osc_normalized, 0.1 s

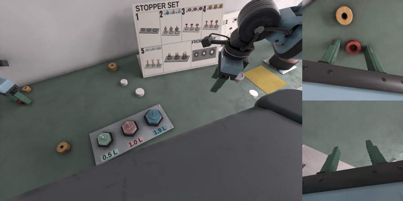R 377 -349 119, 0 0 -100, 78 -63 0, 60. L 645 417 13, 0 0 -100, -55 -84 0, 57. Base. Camera 176 -24 457, 51 -18 -84, -34 -94 0

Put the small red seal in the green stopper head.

[0.000, 0.000, 0.000, 0.000, 0.000, 0.000, -0.09, -0.001, 0.005, -0.004, 0.000, 0.000, 0.000, -0.03, 0.000, 0.000, 0.000]
